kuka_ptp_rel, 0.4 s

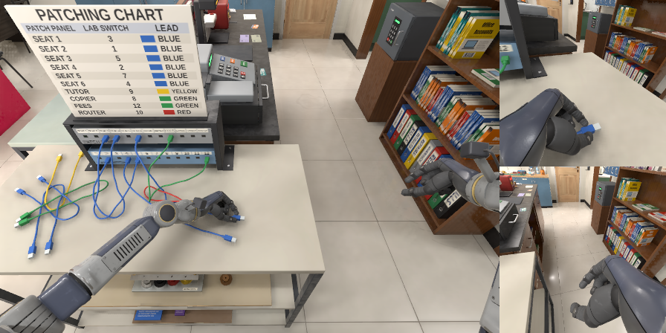R joints 76 35 -40 113 47 -90 32, 458 -372 1058, 28 45 -85, 85 -53 0, 15, tips 15 25 124, 15 68 125, 6 43 74, -10 40 66, -22 39 59. L joints 54 39 -92 76 80 -32 6, 513 48 838, -13 -67 -73, -98 20 -2, 2, tips 15 -34 125, 16 -58 126, 7 -43 74, -10 -40 66, -20 -39 58. Torso joints 634. Base. Head 0 47. Camera 110 -1 1495, 68 0 -73, 0 -100 0

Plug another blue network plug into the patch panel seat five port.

R: PTP_REL {A1 0.14, A2 -0.07, A3 0.06, A4 0.19, A5 0.10, A6 -0.12, A7 -0.05}
L: PTP_REL {A1 0.41, A2 0.21, A3 -0.10, A4 0.87, A5 -0.72, A6 -0.30, A7 1.00}
L: GRIP(0.4)
L: SET_thumb({thumb_x 3.1, thumb_y -18.1, thumb_z -8.6})
L: SET_index({index_x 4.0, index_y 17.1, index_z -9.7})
L: SET_middle({middle_x 0.0, middle_y -0.1, middle_z -4.3})
L: SET_ring({ring_x 0.2, ring_y 0.1, ring_z -4.2})
L: SET_little({little_x 0.7, little_y -0.4, little_z -3.5})
